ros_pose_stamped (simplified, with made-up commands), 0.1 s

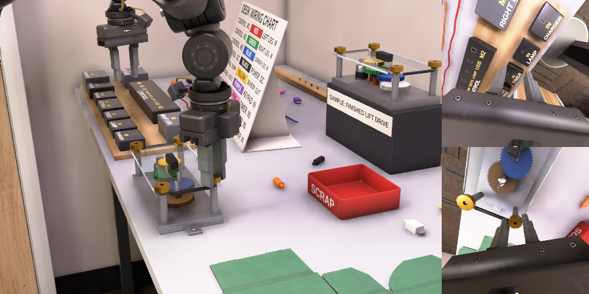R 494 -335 886, 0 0 -100, 78 63 0, 26. L 434 192 954, 0 0 -100, -94 -33 0, 35. Base. Camera 251 -1207 1272, 27 90 -35, 95 -30 -3
right_pose: {position: {x: 0.4944, y: -0.3352, z: 0.8865}, orientation: {x: 0.429, y: 0.903, z: 0.000, w: 0.000}}
right_gripper: {position: 0.0261}
left_pose: {position: {x: 0.4336, y: 0.1917, z: 0.9535}, orientation: {x: 0.815, y: -0.580, z: 0.001, w: 0.001}}
left_gripper: {position: 0.0350}
base: {forward: 0.0000, left: 0.0000, turn_left: 0.000}

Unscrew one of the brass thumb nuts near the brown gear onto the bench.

right_pose: {position: {x: 0.4940, y: -0.3351, z: 0.8869}, orientation: {x: 0.428, y: 0.904, z: 0.000, w: 0.000}}
right_gripper: {position: 0.0241}
left_pose: {position: {x: 0.4335, y: 0.1917, z: 0.9535}, orientation: {x: 0.815, y: -0.580, z: 0.001, w: 0.001}}
base: {forward: -0.0001, left: 0.0000, turn_left: 0.000}
